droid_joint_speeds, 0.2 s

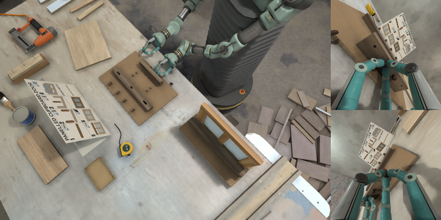R joints 13 18 -34 74 -99 -16 -48, 618 -152 62, 96 25 -9, -8 -2 -100, 7, tips 0 -11 146, 11 6 146, -10 6 146. L joints 32 -7 -75 45 -36 -86 -40, 610 13 49, 96 26 -8, 8 2 100, 7, tips 0 11 146, 11 -6 146, -10 -6 146. Torso joints 487. Base. Camera 798 641 1157, -11 -32 -94, -90 42 -4

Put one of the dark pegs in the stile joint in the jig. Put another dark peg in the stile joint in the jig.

[0.00, 0.00, 0.00, 0.00, 0.00, 0.00, 0.00, 1.00, 0.000, 0.000, 0.000, 0.000, 0.000, 0.000, 0.000, 0.000, 0.000, -0.02, 0.01, 0.00, 0.03, 0.00, -0.02, 0.00, 1.00, 0.000, 0.000, 0.000, 0.000, 0.000, 0.000, 0.000, 0.000, 0.000, 0.000, 0.000, 0.000, 0.00]
